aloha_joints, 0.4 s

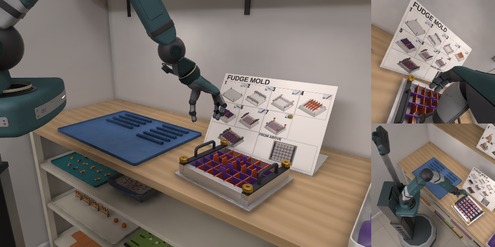R joints -17 32 120 -8 0, 558 170 1032, 0 0 -100, 96 29 0, 60, tips 15 9 124, 24 84 125, 6 84 125. Torso joints 780. Base. Camera 437 -696 1309, 6 94 -33, 100 -7 0
[-0.299, 0.550, 2.090, -0.146, 0.004, 0.62, 0.015, 0.009, 0.124, 0.024, 0.084, 0.125, 0.006, 0.084, 0.125, 0.780, 0.000, 0.000, 0.000]

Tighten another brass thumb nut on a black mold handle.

done
